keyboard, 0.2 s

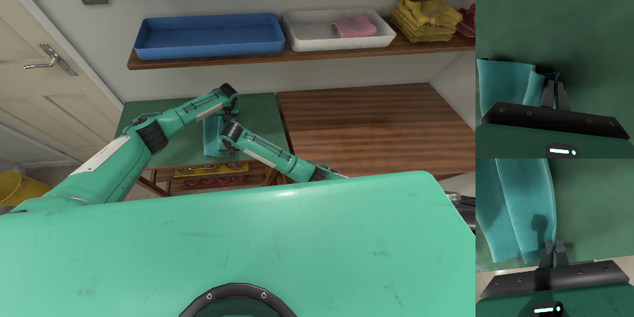R -38 691 385, -7 98 18, 99 5 9, 7. L -58 692 591, -7 98 19, 100 5 8, 5. Base. Camera 1468, 0 89 45, 100 0 0

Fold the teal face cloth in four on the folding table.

R> a1 L> a1 x5
